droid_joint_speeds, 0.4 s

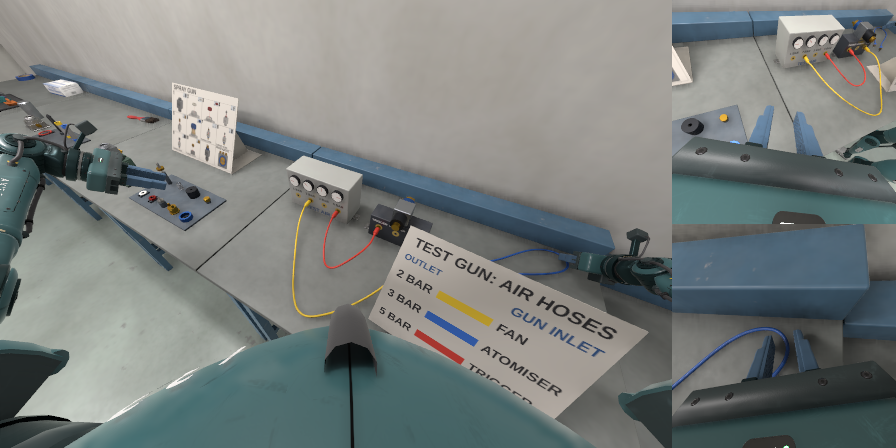R joints 36 66 -60 45 -57 21 -42, 514 -668 22, 69 -13 -71, -18 -98 0, 28. L joints 49 53 -14 48 -82 90 -79, 560 476 227, 44 -68 -59, -85 -53 -3, 29. Torso joints 504. Base. Head 3 47. Camera 109 4 571, 68 3 -73, 5 -100 0

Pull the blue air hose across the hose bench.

[-0.02, -0.14, 0.11, -0.21, 0.08, 0.07, -0.21, 0.75, 0.01, -0.01, -0.01, 0.00, -0.01, 0.00, 0.01, 0.73, 0.000, 0.000, 0.000, 0.000, 0.00, 0.00]
